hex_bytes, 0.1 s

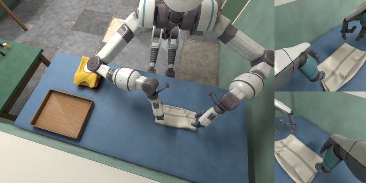R 145 956 246, 23 97 0, 7 -2 -100, 24, tips 21 27 153, 22 89 155, 9 55 93. L 377 958 198, -20 97 11, 54 2 84, 25, tips 21 -27 153, 22 -89 155, 9 -55 93. Base. Camera 1053, -2 92 40, 100 2 0

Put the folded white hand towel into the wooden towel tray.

81A7AF83E7C47F0819C638017E38007F281480180080080081E8558338317F57D7C588008008007FF7EF800800800800800800800
